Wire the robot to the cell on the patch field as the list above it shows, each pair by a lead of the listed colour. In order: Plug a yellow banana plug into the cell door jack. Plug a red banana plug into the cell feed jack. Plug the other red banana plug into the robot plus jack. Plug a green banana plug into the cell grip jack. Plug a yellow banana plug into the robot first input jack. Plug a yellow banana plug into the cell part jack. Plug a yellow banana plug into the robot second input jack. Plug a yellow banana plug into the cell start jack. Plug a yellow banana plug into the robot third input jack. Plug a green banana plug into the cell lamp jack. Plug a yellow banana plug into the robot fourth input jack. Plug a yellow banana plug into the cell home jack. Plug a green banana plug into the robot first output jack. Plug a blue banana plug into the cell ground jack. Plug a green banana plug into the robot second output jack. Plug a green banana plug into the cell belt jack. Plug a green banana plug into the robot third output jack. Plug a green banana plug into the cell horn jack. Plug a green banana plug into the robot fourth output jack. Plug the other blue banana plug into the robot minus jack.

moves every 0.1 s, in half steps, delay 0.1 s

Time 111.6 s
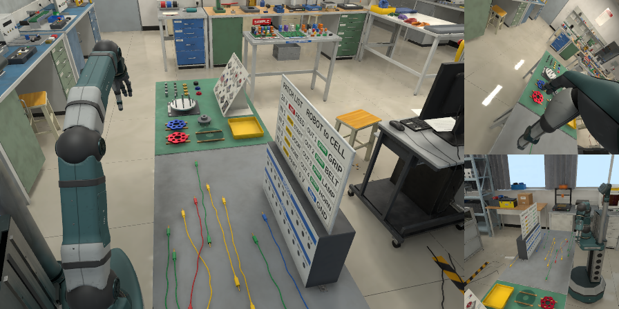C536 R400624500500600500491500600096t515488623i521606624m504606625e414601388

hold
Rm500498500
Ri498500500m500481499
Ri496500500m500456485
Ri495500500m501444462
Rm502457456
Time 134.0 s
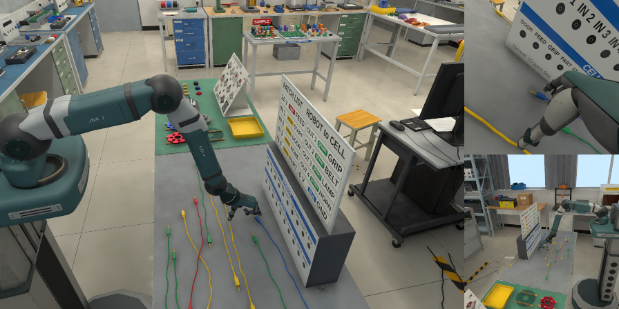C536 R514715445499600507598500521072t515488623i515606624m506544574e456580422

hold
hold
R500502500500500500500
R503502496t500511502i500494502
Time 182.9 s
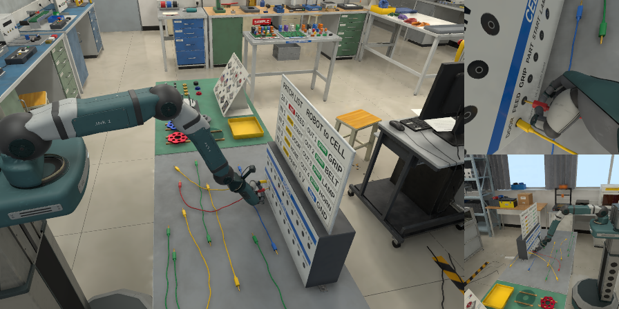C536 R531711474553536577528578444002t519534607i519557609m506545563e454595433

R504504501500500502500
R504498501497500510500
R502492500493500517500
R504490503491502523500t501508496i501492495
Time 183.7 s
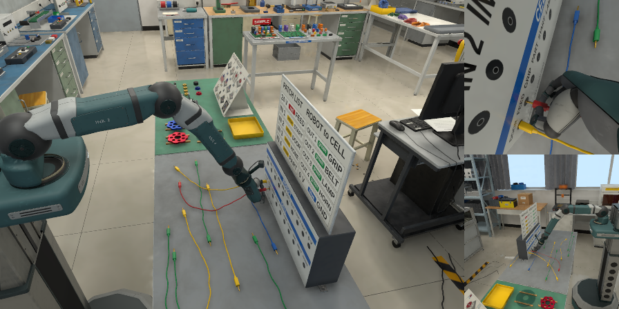C536 R532710475545552572512577437002t519534607i520557608m506545563e453592433

Rt501511495i501489494
Rt501510495i501490494
Rt501507497i500493496
R502500500t501508496i500492495
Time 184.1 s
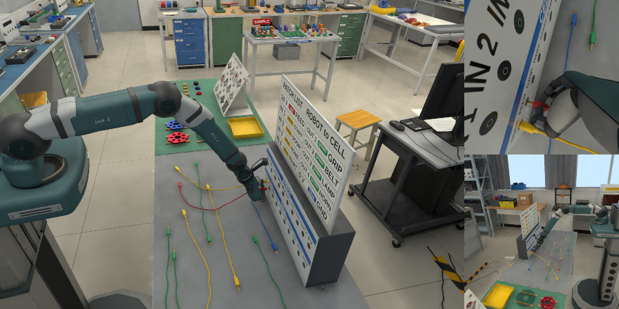C536 R532710474543555571509576436002t519534607i520557609m506545563e453592433

R506498501
R512498502
R516498504t501510495i502491495
R518498505t501511494i502489494
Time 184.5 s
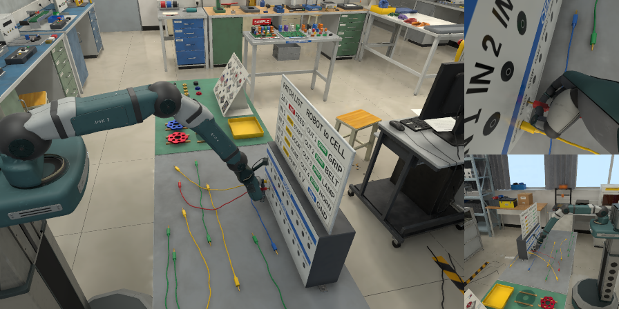C536 R533710475543555571509576436002t518534607i518557608m506545563e454593433

R515496506t502513493i503488493
R515494506t502515492i503486491
R516494504t503516491i504484490
R518496503t503517491i504483489
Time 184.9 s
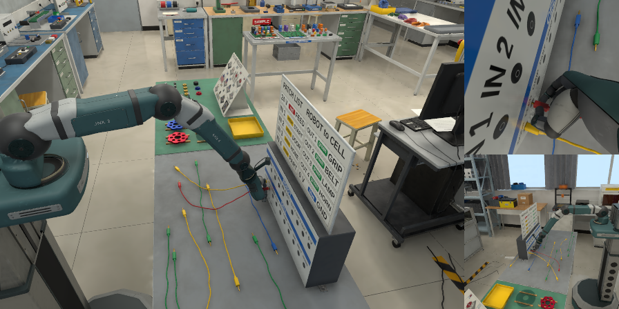C536 R535710475543556571509576435002t517535606i518557609m506545563e454594433

R516498502
R514500504
hold
R509498505
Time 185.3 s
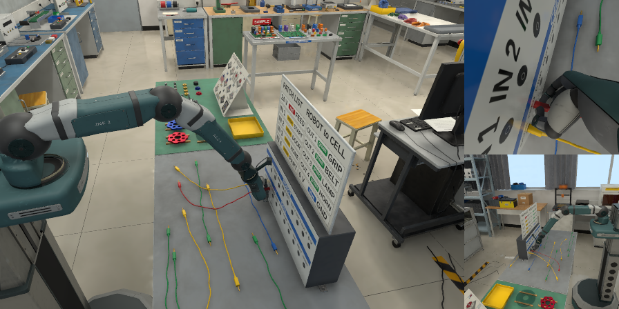C536 R536710475543556571509576435002t516535606i518557609m506545563e454595433

R509496505
R510496503
R506498503
R500500502
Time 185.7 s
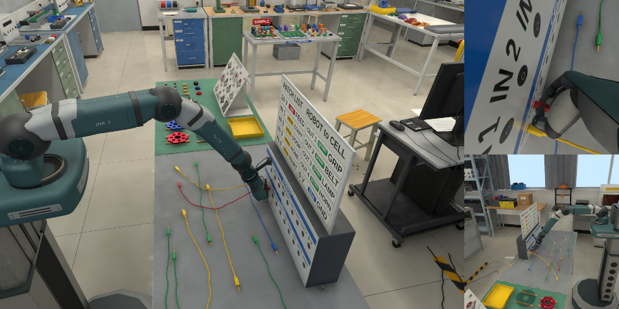C536 R536710475543555571509576435002t516535606i518557609m506545563e454595433

R498500502
hold
hold
R500500500t503514493i503486491
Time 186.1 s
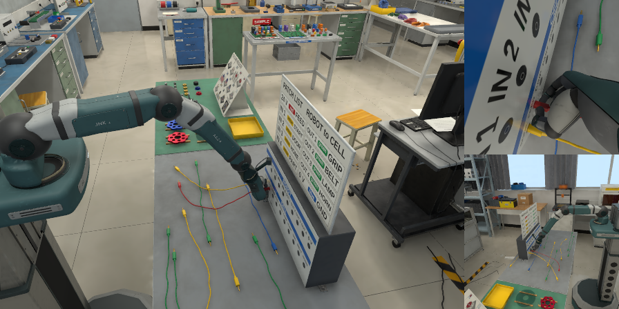C536 R536710475543555571509576436002t517534606i518557609m506545562e454595433

Rt503509496i502490494m500500499
Rt502505498i501495497
Rt499500500i500499500m500500501
Rt500498500i500502500m500500501
Rt500495501i500504500
Rt500491500i499511499m500499503
Rt500491501i499511499m500498506
Rt500497499i499507499m500498507
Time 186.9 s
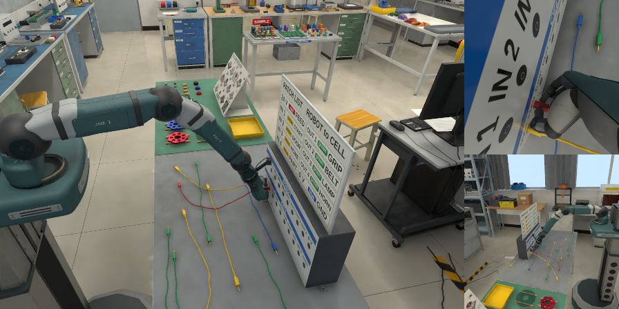C536 R536710475543555571509576436012t517527607i518564608m506545565e454595433

Ri499501499m500499507
R493492495i500499500m500500505
R478476487503500496500
R460458482501494490500m500500502
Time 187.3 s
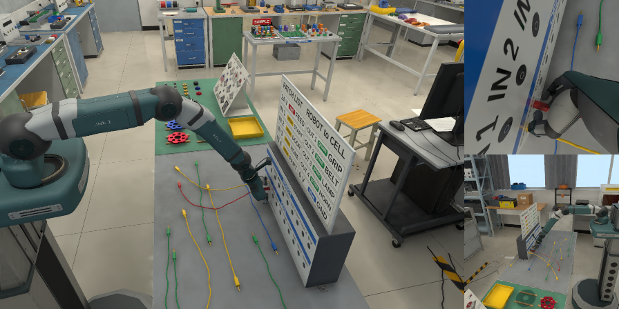C536 R535709475543555571510576436015t517526606i517568608m506543573e454591433

R443446486498484488500m500500501
R434438492490470484500
R431434500484460484500
R428444508481454481500
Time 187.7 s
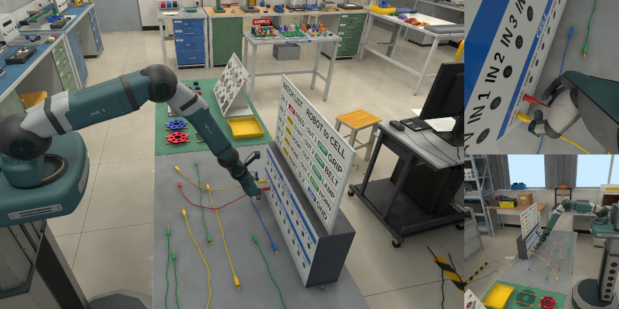C536 R523698472538554575526572436014t517526606i517568608m506543574e450573432

R424462511481452481500
R415488514481452479500
R409508513481452479500
R405526512483454477500
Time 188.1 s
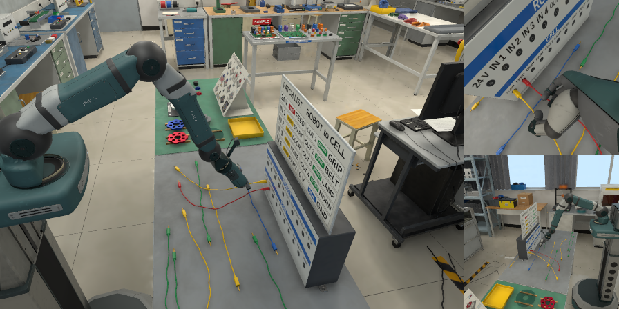C536 R507692474520560577557557441014t517526606i517568608m506543574e445565434

R407534515485456478500
R407540515485458478500
R407544515485458480500
R405544514485458478500
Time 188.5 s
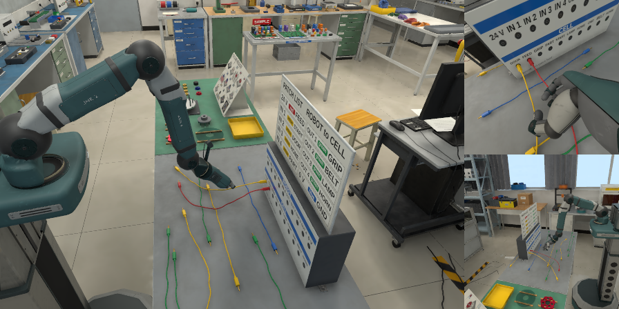C536 R487699475507567574581540456014t517526606i517568608m506543574e444569439

R405542512487458476500
R405542510487458476500
R407542511485458476500
R407540511485458476500
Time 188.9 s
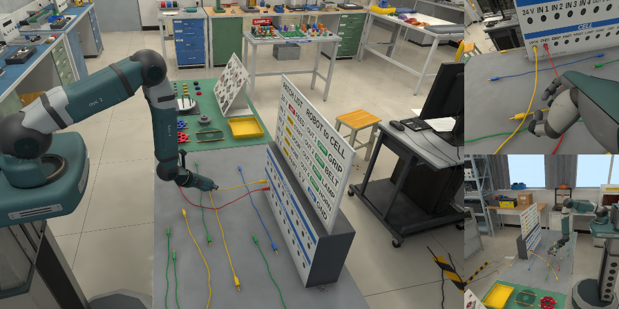C536 R468708477498574567596521480014t517526606i517568608m506543574e442578447

R408536507486458474500
R417530504489462476500
R434524507492470483500
R458516508496482489500
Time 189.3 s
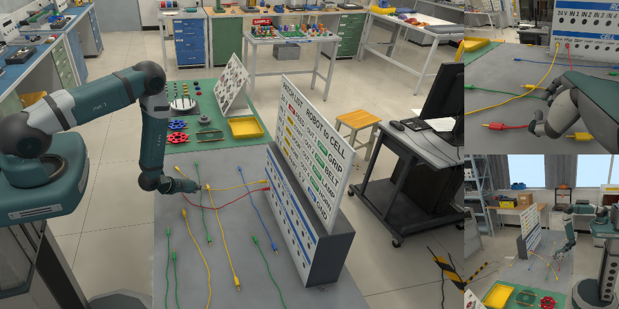C536 R451715477494581558600503506014t517526606i517568608m506543574e438588455

R481508505
R494502501500498500500
hold
hold
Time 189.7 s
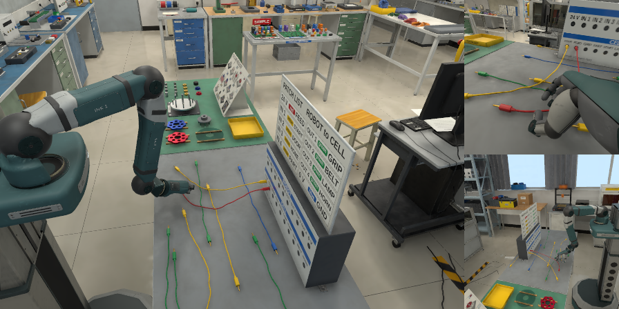C536 R447717478493582557599500512014t517526606i517568608m506543574e437589456

R495506519500496500500t500501500i500498499
R490514539500490500500t501504499i501496498m500500498
R488520553500488500500t500501500i500498499m500501500
R488520555500488500500t501504499i501496499m500500498
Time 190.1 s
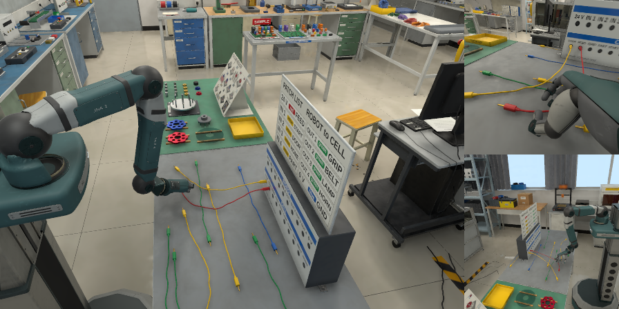C536 R446719483491582556599500516011t517528606i518566607m506543573e434591460

R489520549502490500500t500499501i499501501m500500502
R490520541502492500500t500501500i500499500m500500501
R491520533500494500500t500499501i500501501m500500502
R494518527500494500500i500500501
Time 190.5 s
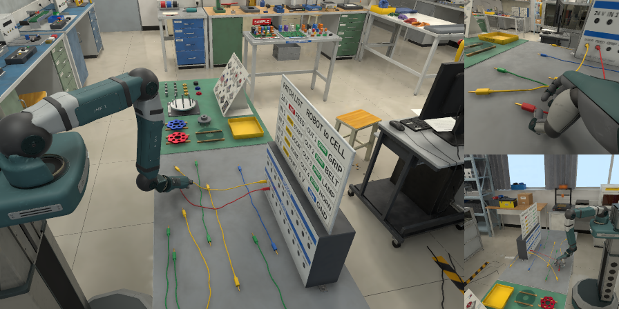C536 R444723493487582556597500522010t517529606i518565607m506543574e430595463

R493520521500496500500
R493518517500496500500
R497512510
hold
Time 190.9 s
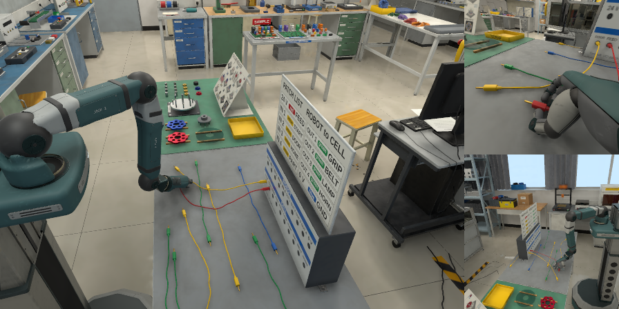C536 R442727497485582555597500526010t518529606i518565608m506543574e429598465

R500502500
hold
Rt500505500i500495500
hold
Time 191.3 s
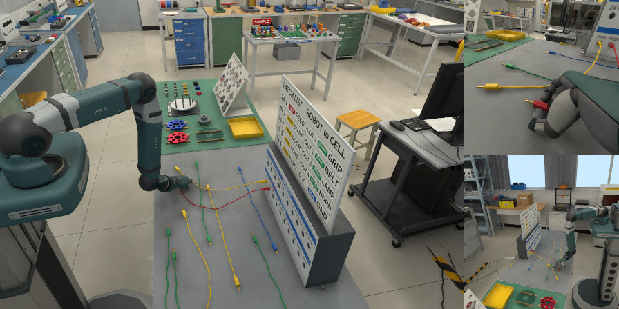C536 R442727497485582555597500526010t518529606i518565608m506543574e429598465

hold
R500500498i501495500
Ri501495500
Rt500501500i501495500
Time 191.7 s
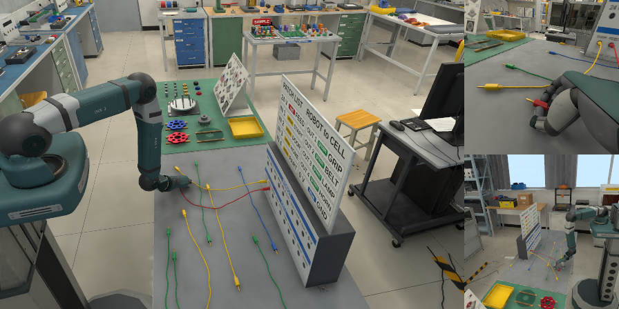C536 R442727497485582555597500526003t518534606i518559608m506543574e429598465

R500500500502502500500t500500499i500498499
R500502500508506501500t500506497i501494496m500500497
R500502500516510504500t501510495i502490494
R500502498518512505500t500508497i501492496m500500497
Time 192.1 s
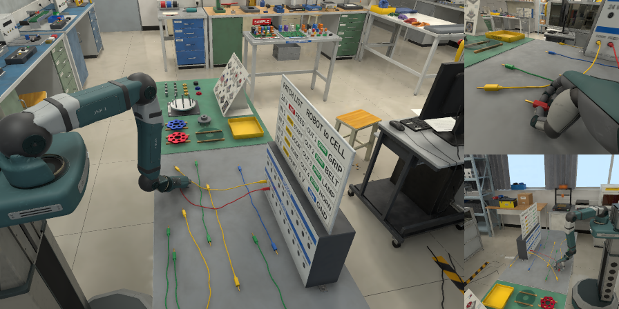C536 R442727497486580559597500523002t518534606i519557607m506543573e429600465

R498502498516510504500t501508496m500500497
R498502498510506501500t501507497m500500497
Rt501509496i502491496m500500497
Rt501510496i502490495m500500497
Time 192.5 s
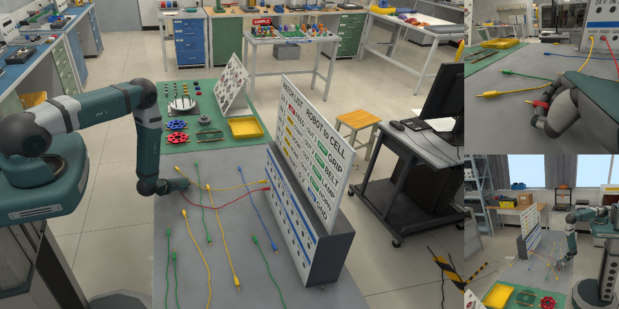C536 R442726497488574567598500518001t518534606i518557608m506544569e429603465

Rt501511495i502489494m500500497
R500500500m500500497
R500494500m500500497
R502480498504504503500m500500497
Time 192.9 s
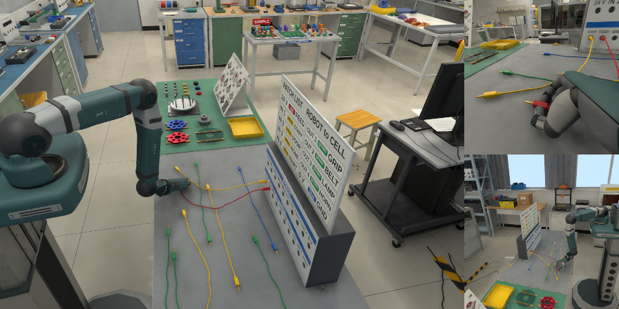C536 R442726497488574567598500518001t518534606i518557608m506544566e429602465

R502462498509508507500t501508496i502492495m500501498
R500448498513512510500t500505498i501494497m500501498
R496444499514512512500m500501499
R496452499513510510500
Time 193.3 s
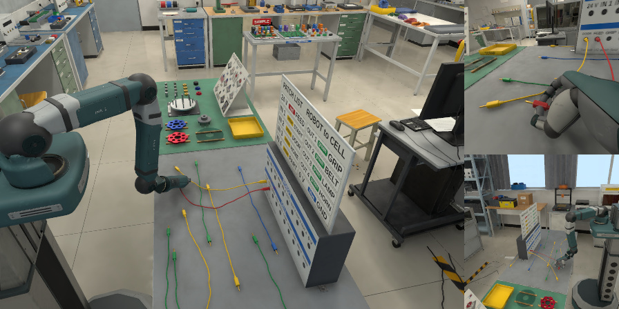C536 R443718497489569572599504512002t518534606i518557608m506544563e429595465

R496464499509506505500
R498480498
R498492500502502502500
hold
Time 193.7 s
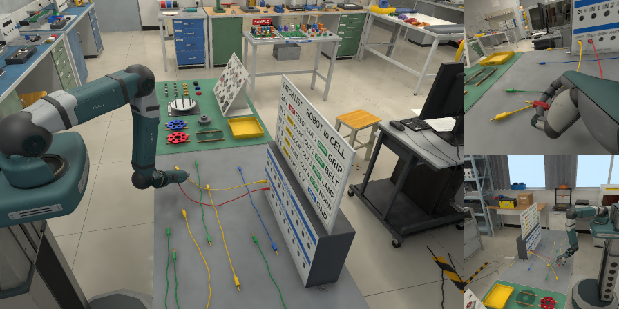C536 R442712497489564576599507508002t518534606i518557608m506545563e429591464

R500500500500500500500
R500496498502502500500
R502478488506510511500
R505454477513522524500
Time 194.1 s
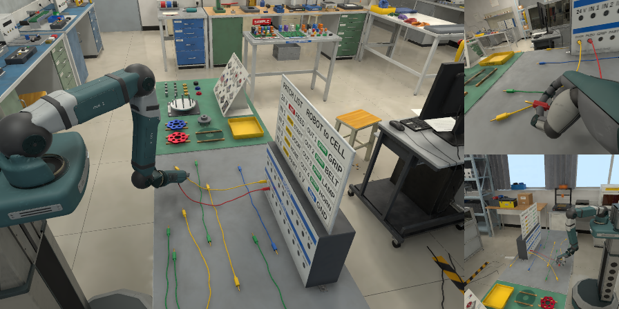C536 R442711497489563577599509507002t518534606i518557608m506545563e429590464

R509434465517532533500
R508424459519536537500
R508422457520538539500t501507497i502493496
R510424459521540537500t501508496i502492495
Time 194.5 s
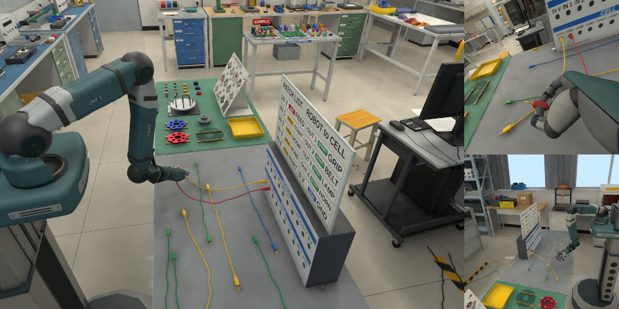C536 R444697490494552585594532487002t518534606i518557608m506545563e430575459

R522430463521542535500t501509496i502491495
R541436468519544535500t501510495i501490494
R568450478517544533500t501511494i501489493
R595466486516546529500
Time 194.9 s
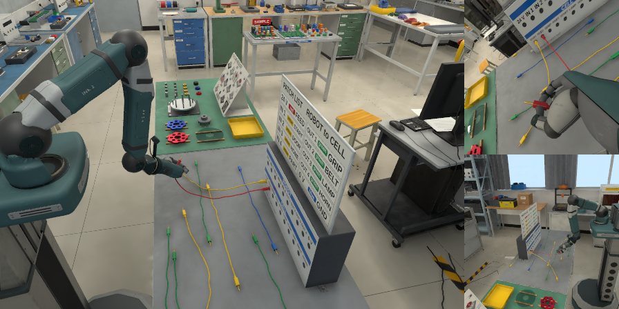C536 R450683483509539592575557468002t518534606i518557608m506545563e430559450

R619488489513544522500
R633502491511540520500
R639504492510536518500
R639500492508534515500
